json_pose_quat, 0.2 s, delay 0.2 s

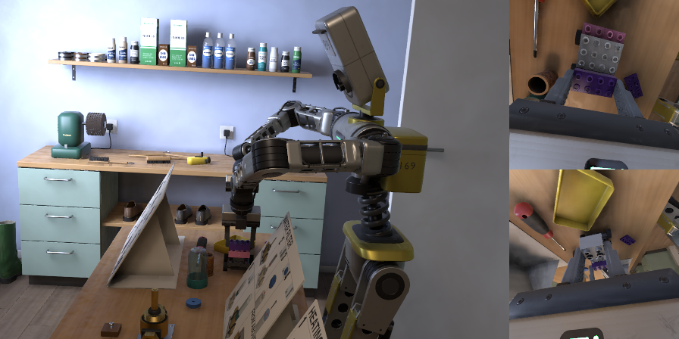R 375 -188 132, 1 53 -85, -100 2 0, 31. L 383 -6 93, -1 -25 -97, -100 4 0, 63. Base. Camera 461 1596 706, -7 -97 -23, -100 5 6
{"right": {"position": [0.375, -0.188, 0.132], "rotation": [0.195, -0.672, 0.688, 0.192], "gripper": 0.031}, "left": {"position": [0.383, -0.006, 0.093], "rotation": [0.093, 0.688, -0.714, 0.089], "gripper": 0.063}, "base": [0.000, 0.000, 0.000]}

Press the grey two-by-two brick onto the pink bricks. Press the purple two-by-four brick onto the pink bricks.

{"right": {"position": [0.375, -0.188, 0.131], "rotation": [0.194, -0.672, 0.688, 0.193], "gripper": 0.000}, "left": {"position": [0.383, -0.003, 0.077], "rotation": [0.088, 0.689, -0.715, 0.082], "gripper": 0.053}}
